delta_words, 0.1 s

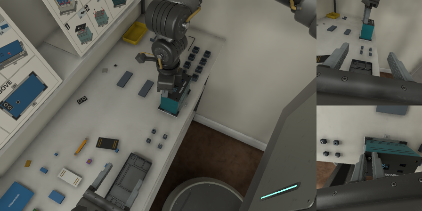R 38 620 424, -1 100 0, 12 0 99, 13. L -79 602 137, 45 14 88, 89 0 -46, 84. Base. Camera 1585, 2 86 51, 100 -2 0

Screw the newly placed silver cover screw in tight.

R right 0 close 4 L right 0 B500500500
